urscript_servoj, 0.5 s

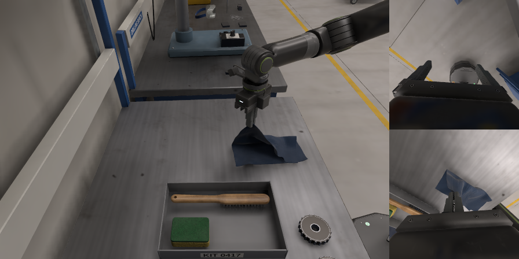R joints 16 55 68 53 -92 77, 459 -603 1025, 0 0 -100, -100 2 0, 2. L joints 44 9 54 10 -97 5, 640 234 996, 0 0 -100, 0 -100 0, 110. Torso joints 924. Camera 1010 -242 1547, -50 -57 -65, -72 69 -5
servoj([0.2717, 0.9549, 1.1925, 0.9200, -1.6024, 1.3511]) # right
rq_move(251) # right
servoj([0.7632, 0.1497, 0.9467, 0.1780, -1.6908, 0.0932]) # left
rq_move(0) # left
set_torso([0.924])

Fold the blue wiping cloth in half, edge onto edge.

servoj([0.4471, 0.8009, 0.8904, 0.7316, -1.5064, 1.1712]) # right
rq_move(254) # right
servoj([0.7609, 0.1493, 0.9526, 0.1774, -1.6937, 0.0938]) # left
